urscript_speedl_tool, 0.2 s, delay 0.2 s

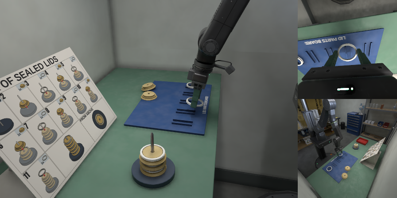R 155 405 803, -16 99 3, -32 -2 -95, 62. Base. Camera 1226, -2 44 90, 100 4 0

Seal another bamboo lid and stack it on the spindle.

speedl(in_tool([-0.160, -0.063, 0.017, 0.04, 0.15, 0.08]), a=5)
rq_move(134)
set_base([0.000, 0.000, 0.00])
